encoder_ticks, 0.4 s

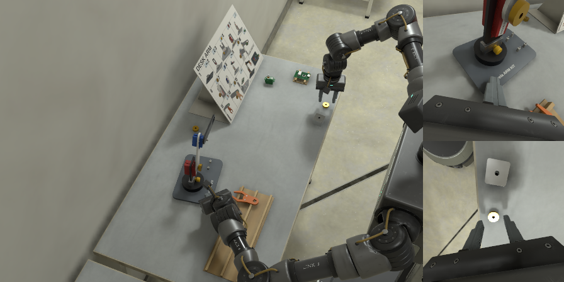R joints 114 64 -136 105 -64 4 -159, 434 -496 45, 0 1 -100, 96 29 1, 44. L joints 62 32 -74 85 -36 -23 -101, 685 121 25, 58 -46 -67, -62 -78 0, 0. Torso joints 690. Base. Camera 178 1030 1657, 29 -55 -78, -90 -43 -3
3340,2780,505,3248,1319,2089,242,44,2752,2413,1209,3014,1640,1789,896,0,690,0,0,2048

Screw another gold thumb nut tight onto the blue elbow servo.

3236,2790,607,3218,1299,2063,353,44,2749,2397,1196,2975,1625,1799,890,1,687,0,0,2048
